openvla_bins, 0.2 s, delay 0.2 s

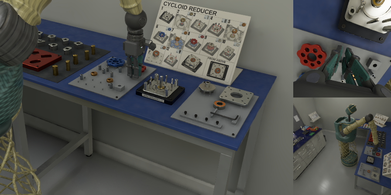R -51 -106 1557, -4 87 50, -47 42 -78, 11. Base. Camera 722, 5 -87 -50

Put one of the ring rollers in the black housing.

129 119 123 128 128 128 0 128 128 128
